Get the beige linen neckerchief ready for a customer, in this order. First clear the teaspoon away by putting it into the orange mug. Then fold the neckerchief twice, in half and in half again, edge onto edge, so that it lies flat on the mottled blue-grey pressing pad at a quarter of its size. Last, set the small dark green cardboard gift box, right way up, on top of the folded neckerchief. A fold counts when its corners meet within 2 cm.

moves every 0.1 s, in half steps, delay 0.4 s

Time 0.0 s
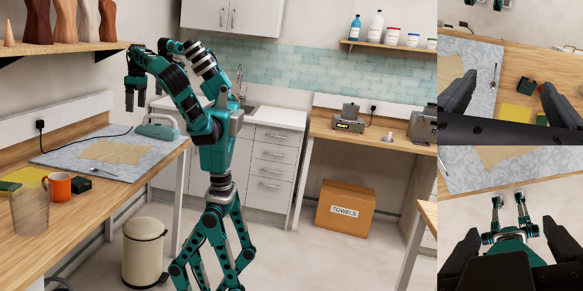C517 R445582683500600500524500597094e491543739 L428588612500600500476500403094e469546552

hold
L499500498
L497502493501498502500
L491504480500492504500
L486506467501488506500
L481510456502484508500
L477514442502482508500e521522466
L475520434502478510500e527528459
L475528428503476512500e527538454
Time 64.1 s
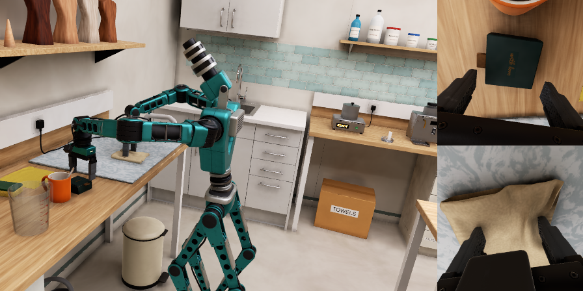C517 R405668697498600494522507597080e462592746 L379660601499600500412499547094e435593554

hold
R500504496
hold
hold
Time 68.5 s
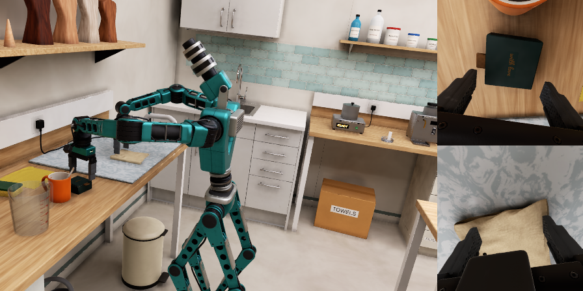C517 R396662698499600497522503598093e458590738 L379660601500600500412500547094e435593554

R551488529479500503500e569504556
R534494519487500502500
R516498510494500501500
hold
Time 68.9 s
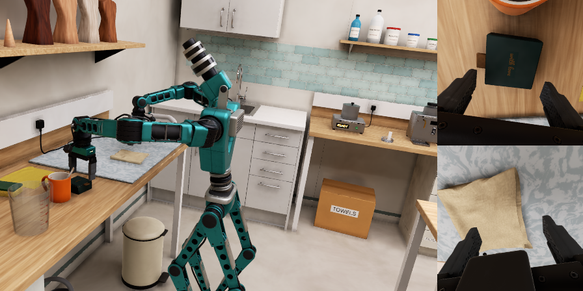C517 R411656707495597477521523595093e474589760 L379660601500600500412500547094e435593554

hold
hold
hold
R502506481508500498500
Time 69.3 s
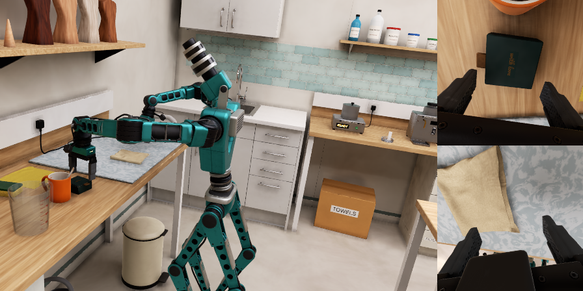C517 R420654712492594467520534592093e485590769 L379660601500600500412500547094e435593554

R501512460516500497496
R501518437524500495500
R502522426530500493494
R503524421534500493500
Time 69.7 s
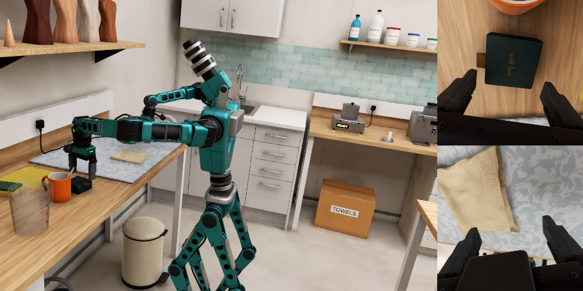C517 R420654712492594467520534592093e485590769 L379660601500600500412500547094e435593554

R501524427532500494500e427480406
R501532446521500497500e447494426
R501540469510500498500e471508458
R500538487
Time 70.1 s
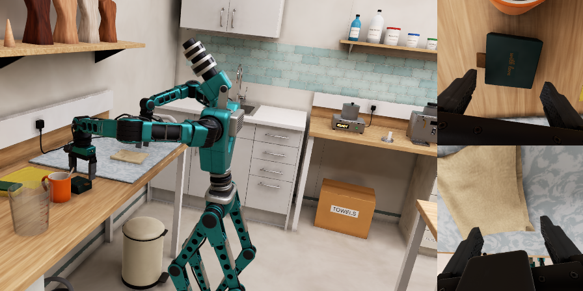C517 R420658702495598480521520596087e473587758 L379660601499600500412500547094e435593554

R499526494500500500503
R500512500
R502506504500500500505
R503506505
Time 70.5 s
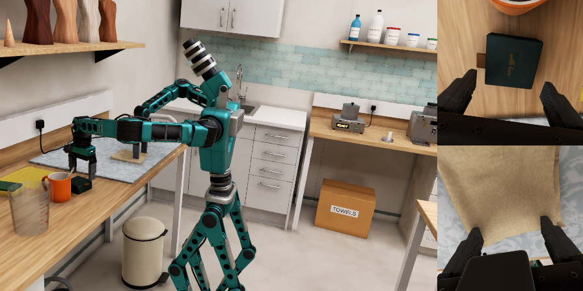C517 R420666687500600500522500598087e461585743 L379660601499600500412500547094e435593554

hold
R502506504
hold
hold
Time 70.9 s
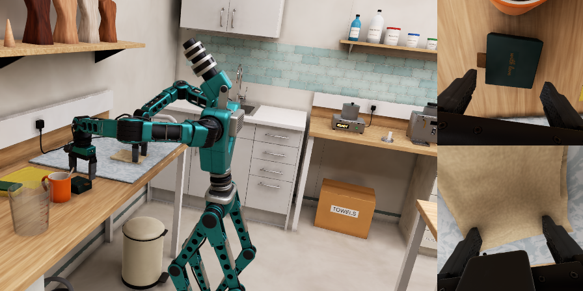C517 R420668687500600500522500598092e461587742 L379660601499600500412499547094e435593554

R503484505 L503510505499496498500
R504460509 L504520509499494498500
R512442521 L503526507500496500500
R525438539 L501526502
R538446562e554466558 L500526500
R547454580e567472568 L500522500
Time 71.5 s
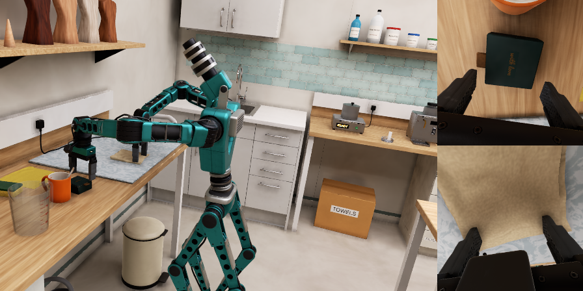C517 R420668687500600500522500598092e461586743 L379660601500600500411500546094e434593555

R550460587e578482571 L500512500
R552462586e583492567 L500504500
R552460586e586496561
R550460587e591502556
